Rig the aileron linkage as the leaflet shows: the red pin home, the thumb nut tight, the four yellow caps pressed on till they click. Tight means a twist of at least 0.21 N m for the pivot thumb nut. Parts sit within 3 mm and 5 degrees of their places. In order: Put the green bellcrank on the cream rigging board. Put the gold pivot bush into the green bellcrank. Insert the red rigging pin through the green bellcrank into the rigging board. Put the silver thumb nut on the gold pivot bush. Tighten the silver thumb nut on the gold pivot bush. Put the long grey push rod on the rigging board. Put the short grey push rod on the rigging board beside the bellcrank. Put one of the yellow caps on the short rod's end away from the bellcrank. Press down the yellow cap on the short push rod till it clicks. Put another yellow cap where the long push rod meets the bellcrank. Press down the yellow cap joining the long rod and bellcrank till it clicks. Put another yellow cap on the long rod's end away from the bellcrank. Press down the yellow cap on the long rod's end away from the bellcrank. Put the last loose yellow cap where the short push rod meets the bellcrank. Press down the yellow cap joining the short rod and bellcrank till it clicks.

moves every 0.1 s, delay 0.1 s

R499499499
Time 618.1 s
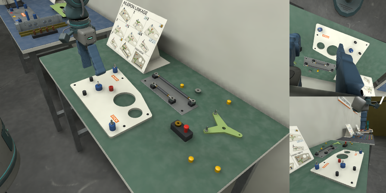C539 R448611428500600500437500578090e390481390

R505506501500496500500
R515516505501489501460
R525526508502481502460
R532533510503474503469
R534535511503469503500
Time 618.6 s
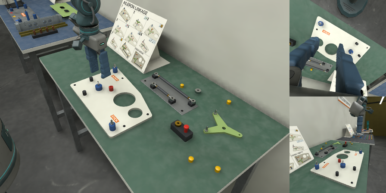C539 R457621432496600502420496560050e402489395

R533535512502467503500
R532534513502467503500
R532534513502468503500
R530532511501472502500
R526529509501477502500
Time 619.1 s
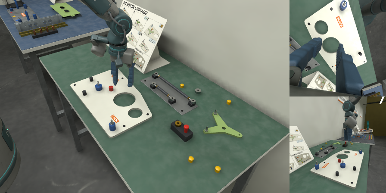C539 R475640438489599500401489506045e421510403

R521523507500484501500
R516518506500492500500
R510510505
R503504502
hold
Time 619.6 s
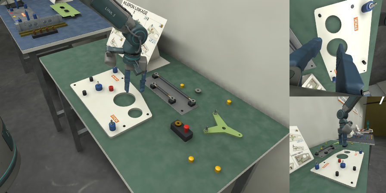C539 R483649441487599499401487491045e428522407

hold
R499498500
hold
R499498500
R498497500
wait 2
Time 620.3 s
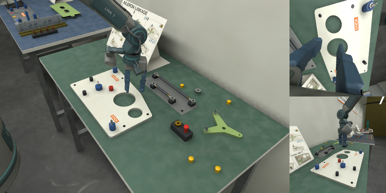C539 R482648441487599499401487492045e428521406

hold
hold
B504495500
B509487500
B516478500
B522471499
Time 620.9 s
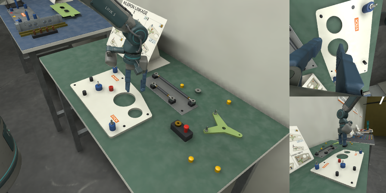C539 R486648441488599499401488492045e434522405

B527463499
B531457499
B535451499
B539447499
B541444499
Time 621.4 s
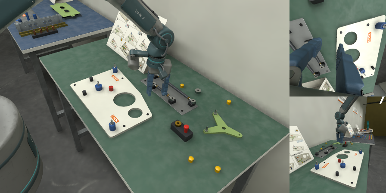C539 R512648433488599499401488492045e461521397

B542443499
B541443499
B540445499
B538448499
B535452499
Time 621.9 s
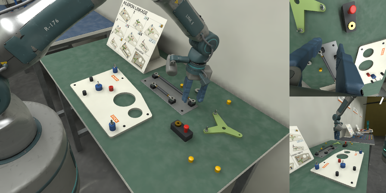C539 R551648422487599499401487492045e496521387

B531458499
B526464500
B521472500
B515480500
B508489499
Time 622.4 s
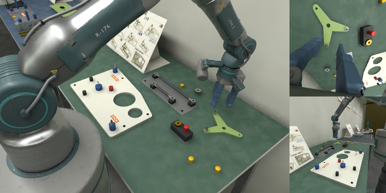C539 R571648416487599499401487492045e517521382

hold
hold
hold
hold
hold
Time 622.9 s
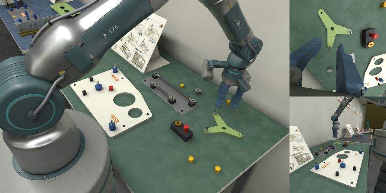C539 R573648415487599499401487493045e518521381

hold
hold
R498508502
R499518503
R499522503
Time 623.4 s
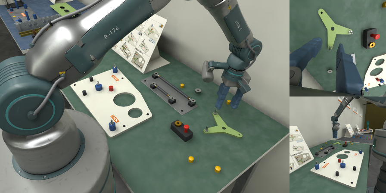C539 R573652416487599499401487493045e519524382

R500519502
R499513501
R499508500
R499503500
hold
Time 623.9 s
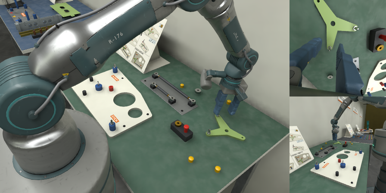C539 R573659417487599499401487493045e521529384

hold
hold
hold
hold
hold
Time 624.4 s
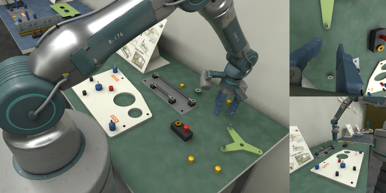C539 R573659417487599499401487493045e521529384

R502499489500499500500
R506499479500498500500
R508498474500497500500
R507498477500497500500
R504499484
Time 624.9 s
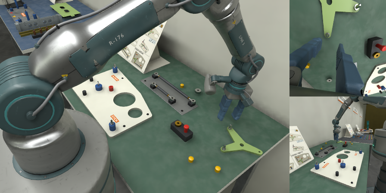C539 R576659408487599499401487489045e523528379

R502499489
R500499494
hold
hold
hold
R503498491500499500500
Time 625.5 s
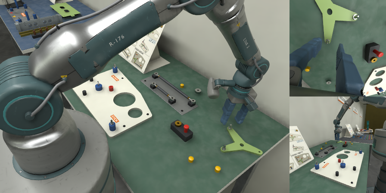C539 R577660405487599498402487489045e524528377

R508498482500498500500
R510498477500497500500
R509499479
R506499485500499499500
R503498491
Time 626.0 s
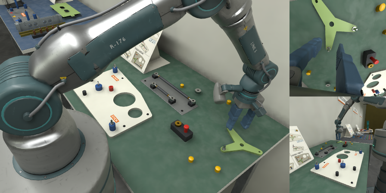C539 R582660395487599498402487485045e526528372

R501498496
hold
hold
hold
R499507500
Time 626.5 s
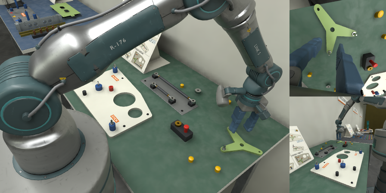C539 R583659394488599498402488485045e526528371

R499516500500499500500
R499521500
R500519500
R500515500
R500511501
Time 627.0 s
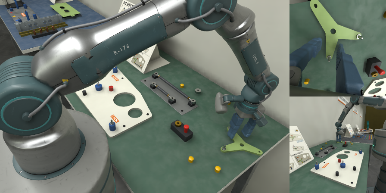C539 R583669394487599498402487484045e529536372

R500508501
R500505501
R500502500
hold
hold
R499502500500500501460
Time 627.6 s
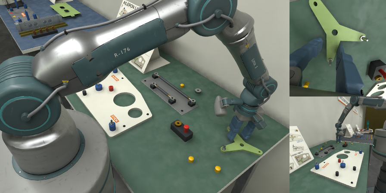C539 R584671394488599498402488484043e530537372

R499502500500500501460
R498502500500500501460
R497501499500500501467
hold
hold
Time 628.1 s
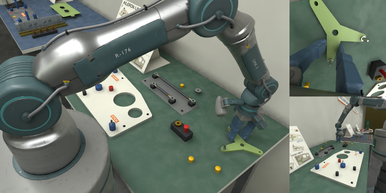C539 R584671394488599498402488484032e530538372

R495484500
R492467502500499500500
R483455508500498500500
R471458515499497500500
R460470522499497500500
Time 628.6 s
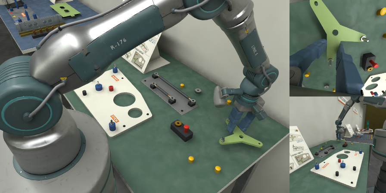C539 R576655398488599498402488481032e524524373

R453483526500497500500
R449493528500497501500
R447495529500496501500
R446496529500496501500
R446495528500496500500
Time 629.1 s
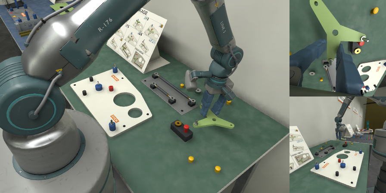C539 R552652412488599497404488476032e510512383

R447495528500497500500
R448496529500496501500
R448497529500496501500
R449497528501496501500
R449497528501496501500
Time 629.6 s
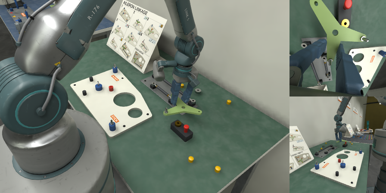C539 R522651428488599496406488468032e496506394

R449496529500496501500
R449495529500496500500
R450495528501496500500
R450496526501496501500
R450496525500496501500
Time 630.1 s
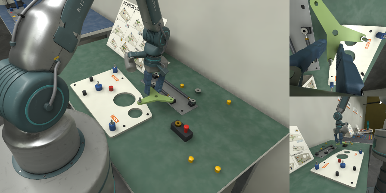C539 R495650443489599495408488462032e480504403

R449496526500496501500
R449496527501497500500
R450496527501497500500
R452496527501496501500
R452496526500496501500
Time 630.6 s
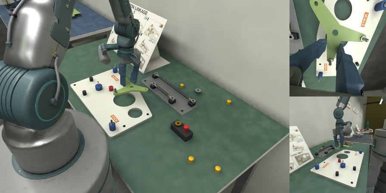C539 R472649455490599494411488456032e463504411

R451497527500497501500
R450497527501497501500
R450498527501497501500
R451499527
R454502526500498500500
